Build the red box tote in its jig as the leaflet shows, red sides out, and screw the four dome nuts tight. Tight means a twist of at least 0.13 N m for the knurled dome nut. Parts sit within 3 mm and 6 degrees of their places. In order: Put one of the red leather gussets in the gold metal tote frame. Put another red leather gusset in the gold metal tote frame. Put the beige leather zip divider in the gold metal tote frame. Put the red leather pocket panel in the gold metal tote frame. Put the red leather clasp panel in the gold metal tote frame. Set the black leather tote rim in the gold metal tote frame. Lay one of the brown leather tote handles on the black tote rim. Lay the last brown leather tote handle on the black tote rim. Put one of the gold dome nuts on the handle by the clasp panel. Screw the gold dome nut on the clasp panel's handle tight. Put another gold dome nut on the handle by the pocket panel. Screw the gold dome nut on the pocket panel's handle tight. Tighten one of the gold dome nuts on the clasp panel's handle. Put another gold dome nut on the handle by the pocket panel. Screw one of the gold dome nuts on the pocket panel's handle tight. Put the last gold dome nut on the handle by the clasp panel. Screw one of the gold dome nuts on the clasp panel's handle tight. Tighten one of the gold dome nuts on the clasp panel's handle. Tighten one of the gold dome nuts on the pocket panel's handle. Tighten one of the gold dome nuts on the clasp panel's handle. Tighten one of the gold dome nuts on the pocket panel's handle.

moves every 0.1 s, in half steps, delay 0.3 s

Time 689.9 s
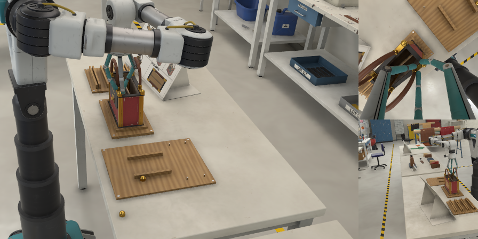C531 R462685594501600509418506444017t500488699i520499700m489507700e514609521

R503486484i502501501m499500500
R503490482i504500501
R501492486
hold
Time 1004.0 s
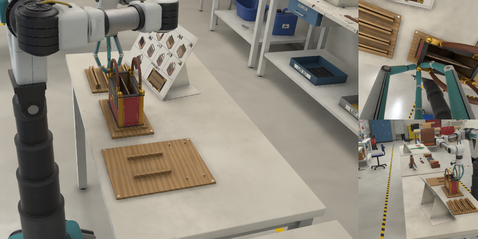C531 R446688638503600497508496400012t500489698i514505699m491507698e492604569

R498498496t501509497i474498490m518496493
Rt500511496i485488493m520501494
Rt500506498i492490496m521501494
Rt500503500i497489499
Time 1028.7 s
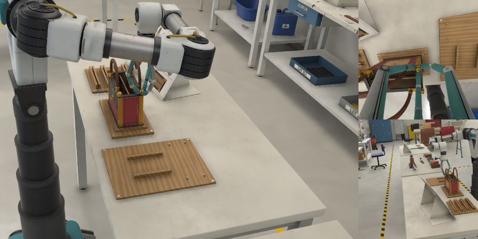C531 R482688598497600509464507407013t500485698i510506699m489507699e515612512

Ri483495494
hold
hold
R496496504t500504499i491498497m507494497
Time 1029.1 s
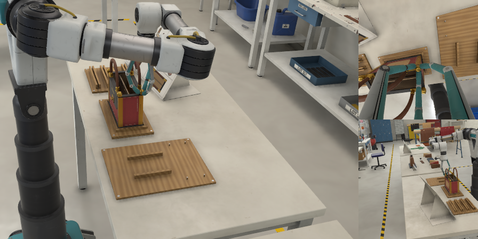C531 R482688597497600509457507410013t500486698i510505699m490507699e515612512

R498496502t500499500i500499500m500500501
Ri501500500m499500500
Rt500498500i501501500m499501500
Rt500498500i500502499m498501499
Rt500497500i501502499m498501499
Ri502502500m497502500
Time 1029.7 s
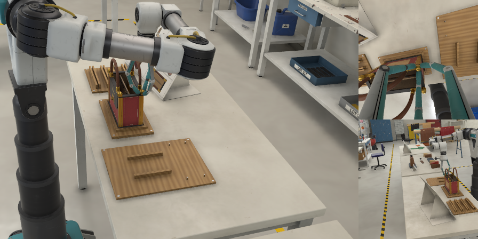C531 R482688598497600509457507410016t500485698i513505699m489508700e515612512

Rt500499500i502501500m498501500
Ri503502500m496502500
Rt500499501i503502500m496501500
Rt500498501
Rt500498501i501501501
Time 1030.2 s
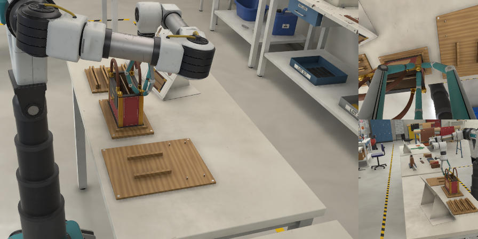C531 R482688598497600509457507410022t500482698i515508699m486510699e515612512

hold
R496500502500494496500
R494500502503482490500t500499500
R494500502505476488500
R494498502505480490500
hold
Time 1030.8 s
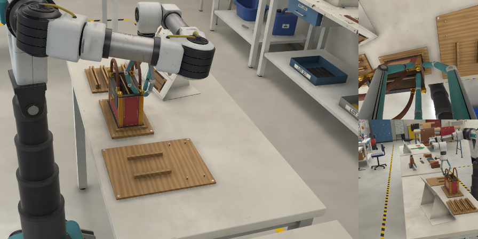C531 R482688598497600509457507410028t500480699i518510700m482511699e515612512

hold
hold
Rt500502501i498499500m501499501
R496498500500502500500t500504501i495498500m503498501
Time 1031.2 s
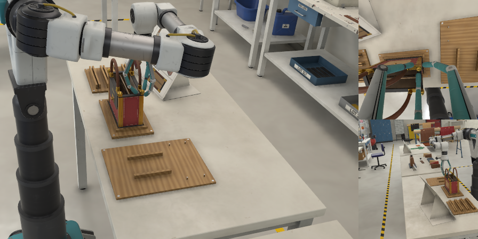C531 R482688598502599511468511406029t500479699i518510700m482511699e515611512

Rt500505500i495498500
R498498500t500507500i495497500m505497500
R498498500500502500500t500503499i499499499m502499499
Rt500506498i494496497m506496497
R496498500500502500500t500508497i489493496m510494496
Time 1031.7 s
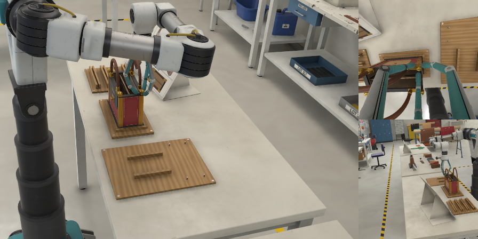C531 R482688598502599511468511406022t500483700i514508700m484509700e515611512

R496498500500502500500t500506498i491495497m508495497
Rm507496498
R496498502500502500500
hold
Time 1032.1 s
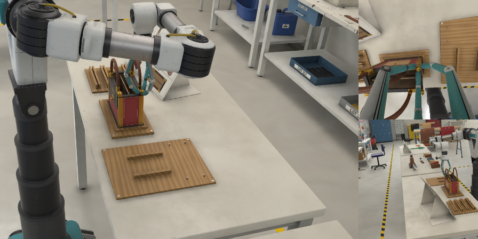C531 R482688598502599511467511406014t500487699i512507699m488507698e515611512

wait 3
Rt500507498i490494496m509495497
R496498502500504500500t500509497i486492495m512494496
R496498502500520500500t500510496i486492494m512493495
R496498500500534502500
R496498500500532502500t500509497i485492494m512494495
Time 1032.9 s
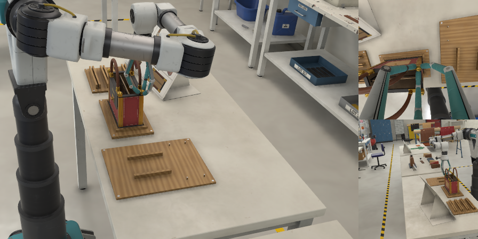C531 R482688598502599511466511407013t500488699i512507699m489507698e515611512

hold
hold
R496498500500504500500i484494494m511492496
hold
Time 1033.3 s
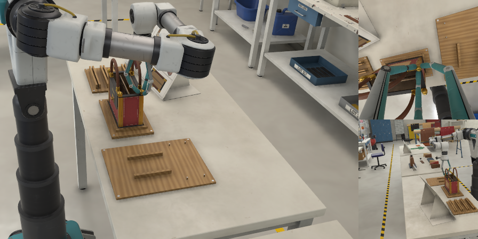C531 R482688598502599511453511412012t500488698i512505699m490507698e515612512

Ri483495494
hold
R498498500500510500500
R496498500500526502500
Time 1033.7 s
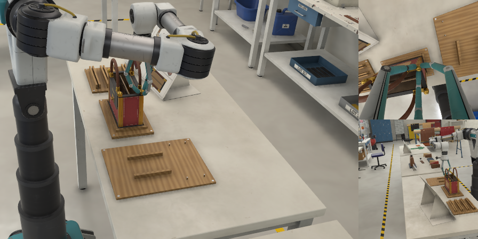C531 R482688598503599511450511414012t500488698i513505699m490507698e515612512

R496498500500534502500
R496498500500526502500i483497494m510492495
Rt500510497i480496493m511490495
Rt500512496i478496492m513488494
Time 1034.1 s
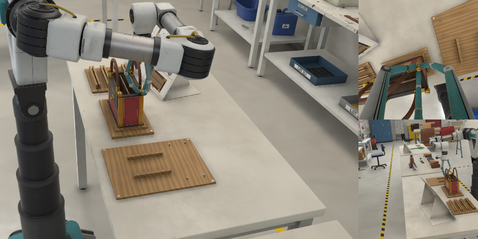C531 R482688597503599511443511418012t500488698i513505699m490507698e515612512

R496498500500502500500t500514495i475495491m514487493
hold
hold
R496498500500520502500i475496491m514486493
R496498500500534504500
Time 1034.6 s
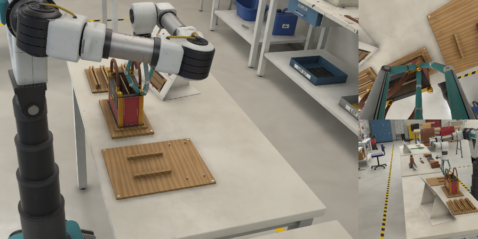C531 R482688597503599511437510423012t500489698i513504699m491507698e515613512

R496498500500534504500
R496498500500522502500i474498491
hold
Ri473500491m513484493
hold
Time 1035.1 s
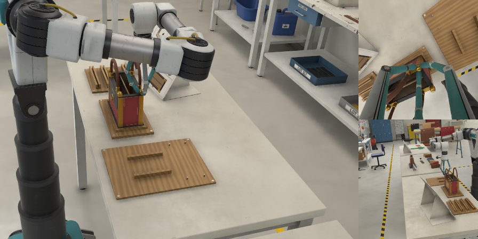C531 R482688597503599511427509432012t500489698i513503699m491508698e515614512

hold
R496498502502520500500
R496498502502536502500t501513496i472501491m512483493e500500494
R496498502502536502500
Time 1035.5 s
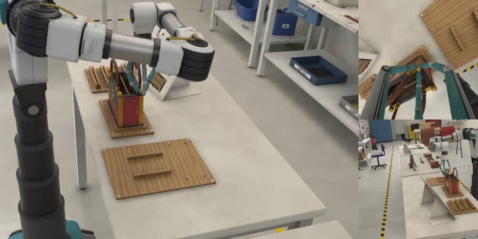C531 R482688597503599510425509435012t500489698i513504699m491508698e515614512

R496498500500524502500t501510497i482495494m510488495
Rt500504499i498493499m503497499
Rt500498500i517502505m497508502
R498498496t500498500i517503505m495509502
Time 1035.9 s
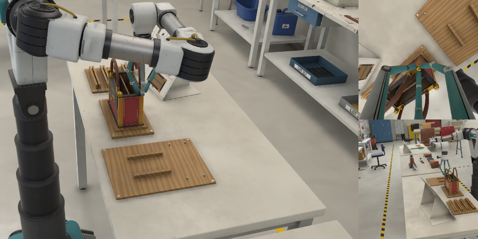C531 R481688596504599511417509446011t500488699i507511698m492506698e515614512

Rt500497500i517504505m496508502
Rt500498500i514502504m498507501
Rt500495499i512500501m496506500
Rt500493500i510497500m494504500
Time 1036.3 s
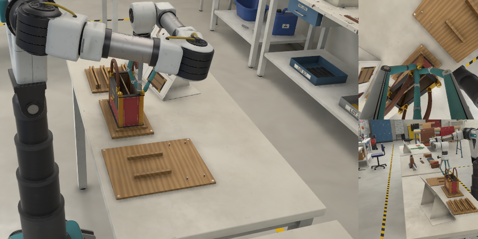C531 R481688597504599510414508450010t500487699i499511695m490503698e515614512

Ri506498501m494502501
Rt500497501
hold
Rm499500500
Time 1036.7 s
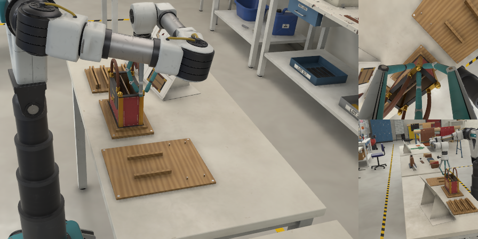C531 R481688596504599510414509450026t500481698i517512699m485510698e515614512

hold
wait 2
R498498502500460496500i498500499
R498498500500422494500t500504499i493497498m505497499
R500498500497390490500t500501500i499500499m501500500
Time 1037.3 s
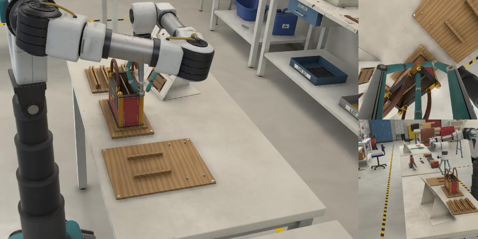C531 R481688596504599510414509450031t500478699i519510700m481511699e515614512

R500498500497384490500t500503499i496497499m504497499
R498498500497414492500t500499501i503501501m498501501
R496498500500450496500
R496498500
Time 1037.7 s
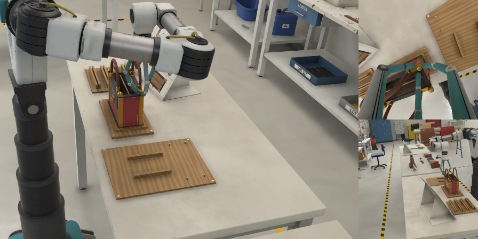C531 R482688597503599511442511420025t500480699i516509699m484510699e515612512

hold
hold
hold
Rt500503500i497499500m503498500
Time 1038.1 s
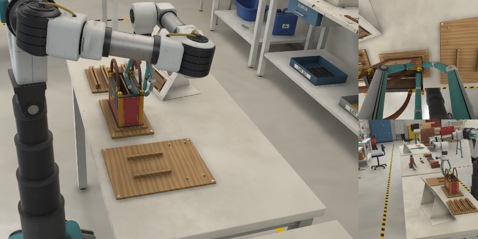C531 R482688598502599511468511406028t500479700i518510700m482510700e515611512

R498498500500502500500t500504499i495497499m505497499
Rt500508498i490494497m510494497
Rt500504500i497498500m503498500
R496498502500502500500t500503501i501501501m499501501
Rt500498500i499500500m501500500
R496498502500502500500t500503499i493496498m506497498
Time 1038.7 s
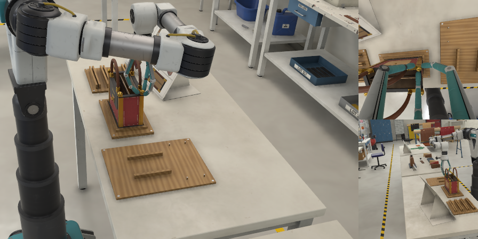C531 R482688598502599512468512406018t500484699i513508699m487507699e515611511

R496498500500502500500t500504498i491495497m509495497
Rt500506498i490494496m509495496
R496498502500502500500t500503499i492495497m507496498
Ri492496497
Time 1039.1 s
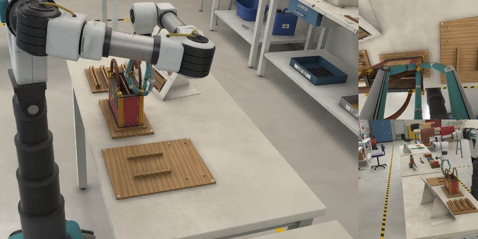C531 R482688598502599512467512406017t500486699i513508699m488507699e515611511

Rt500504499m507497498
Ri491496497m507496497
Ri491495497
Rm508496497
Ri490495496
Rt500508497i485492494m513493495
R498498502500502500500t500510496i483491493m515492494
R498498502500512500500m516492493
R498498502500530502500i482490492
R496498502500536502500t500510497m517491493
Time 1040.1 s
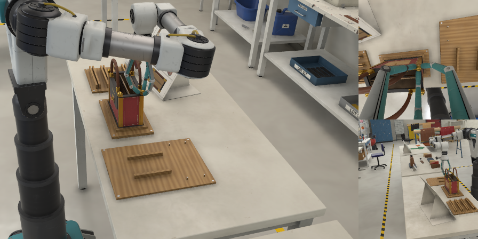C531 R482688598502599512466511407013t500488698i513507699m489506699e515611512

Ri481490492
hold
Rt500510496i480491492
Rt500511496i479491491m518490492
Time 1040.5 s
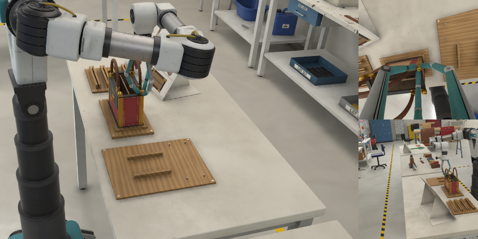C531 R482688598502599511455511411012t500489698i513506699m490506698e515612512

hold
R496496500500504500500t500509497i480493493m515491494
R496496500500520502500t500505498i484495494m511493495
R496498500500534502500t500507498i482494494m513492495
R496498500500532502500t500506498i484496494m511493495
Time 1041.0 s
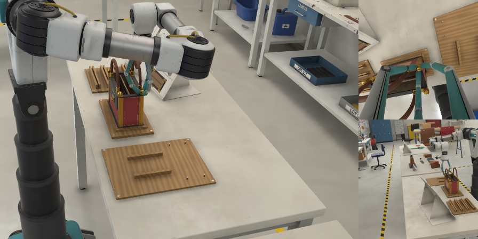C531 R482688598503599511450511414012t500489698i513506699m490506698e515612512

hold
Ri483498495
Rt500508498i481497494m512491495
Rt500510497i479496493m514489494
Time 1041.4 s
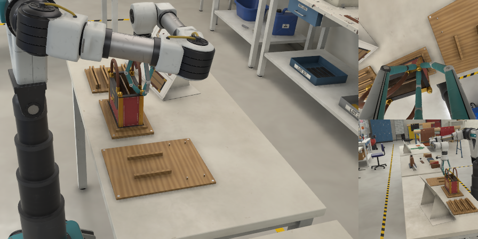C531 R482688597503599511438510422013t500488698i513505699m490507698e515613512

Rt500511496i476495492m516488493
R498498502500510502500
R498498502502528502500i476496492e501498492
R496498500502536504500i476496491m516487492
R496498500500528502500
Ri475498491m515486492
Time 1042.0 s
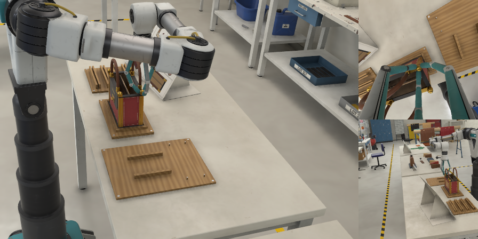C531 R482688597503599511436510424012t500489698i513505699m491507698e515613512

hold
R496498500500502500500i475500491m514485492
hold
R496498500500504500500t501510496i474501491m514484492
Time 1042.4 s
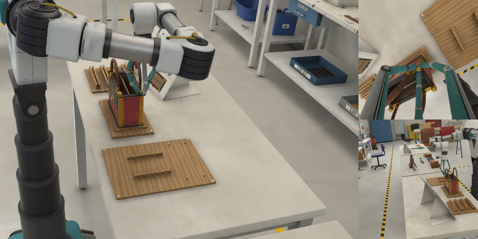C531 R482688597503599511425510435012t500489698i513504699m491508698e515613512

R496498500500520502500
R496498502500534502500
R496498502502534502500
Rt501508497i483496494m511488494
Rt500503499i493500498m503495498
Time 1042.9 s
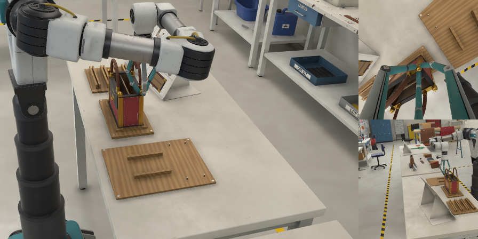C531 R482688596503599510421509439012t500489697i513504698m491507698e515613512

R498498502500504500500t500501500i502496500m498500501
Rt500500499i502497500m497501501
Rt500499500i502498500m497501501
R498498500t500498500i502499500m497502500
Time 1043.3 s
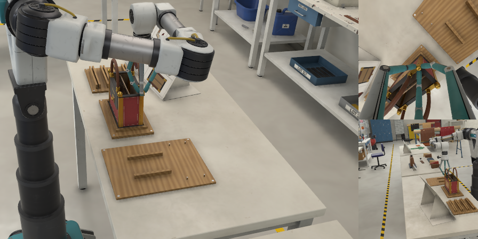C531 R481688596504599511415509449013t500487698i513507699m492508698e515614512

Rt500495501i504501500m494503500
Rt500493501i503503500m494502500
Rt500495501i502504500m494501501
Rt500497501
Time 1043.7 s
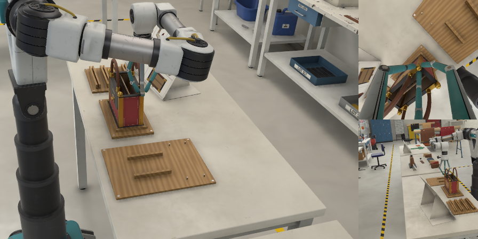C531 R481688596504599510414509449019t500485698i516506699m488509699e515614512

hold
hold
R498498500500460496500t500502499i497499499m503498499
R498498500497418492500t500506499i492496498m508495498
R498498500497384490500t500501500i498499500m502499500
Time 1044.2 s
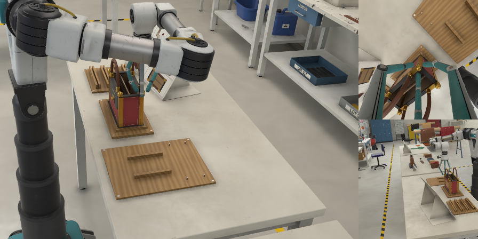C531 R481688596504599511414509449030t500479699i519510699m482511699e515614512

R498498500497378490500t500498501i502501501m497502501
R498498500497410492500
Ri503502501
R496496502500480498500
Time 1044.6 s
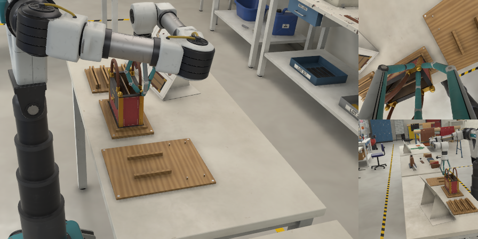C531 R482688597503599511436511424020t500483698i514508698m487507698e515612512

R496498502
hold
hold
hold
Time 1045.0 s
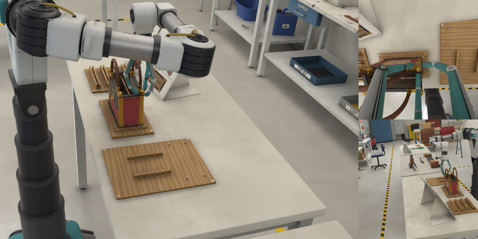C531 R482688598502599511471511405029t500479699i518510700m482510699e515611512

R496498500500502500500i499500500
Rt500505499i494496498m506497498
Rt500502500i498499500m502499500
R498498500500502500500t500504500i496498500m504498500
Rt500503501i498499501m502499501
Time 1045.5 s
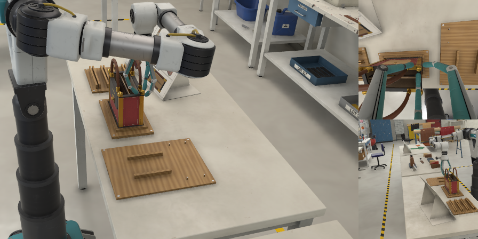C531 R482688598502599511471511405029t500479699i518511700m482510699e515611512

R496498500500502500500t500504500i496498500m503498500
R496498500500502500500t500501500i499499500m500499500
Rt500504498i494496498m506496498
R496498502500502500500t500508497i489493496m511494496
